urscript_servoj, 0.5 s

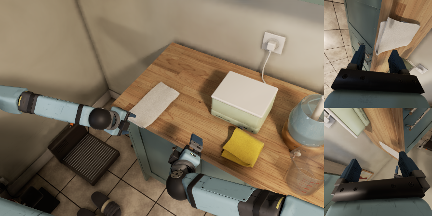R joints 107 27 -120 124 -161 60 -134, 557 -35 996, 80 37 -47, -58 28 -77, 94. L joints 86 54 -100 121 46 -69 -13, 575 257 919, 58 0 -82, 82 0 58, 59. Torso joints 239. Camera 186 -287 1775, 47 42 -77, 57 -82 -10
servoj([1.8605, 0.4648, -2.0907, 2.1662, -2.8073, 1.0513, -2.3435]) # right
rq_move(0) # right
servoj([1.4972, 0.9478, -1.7404, 2.1174, 0.8053, -1.2082, -0.2190]) # left
rq_move(95) # left
set_torso([0.239])

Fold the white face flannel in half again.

servoj([1.4304, 0.9463, -1.7550, 2.1231, 0.5699, -1.1725, -0.1203]) # left
